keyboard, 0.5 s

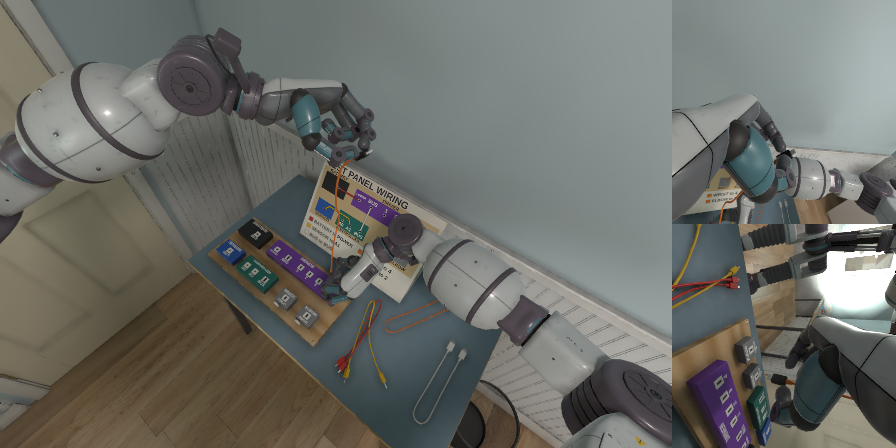R 2 746 384, -68 64 36, -42 6 -91, 18, tips 24 32 134, 26 85 135, 9 54 93. L 49 313 375, 67 53 -53, -62 0 -78, 1, tips 26 -42 134, 27 -71 137, 9 -56 78. Base. Camera 910, 3 80 61, 100 -3 0

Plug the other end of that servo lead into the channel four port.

R> a1 f3 w3 x5 thumb 0 6 -1 index 0 -4 -1 middle 0 0 -2 L> x1
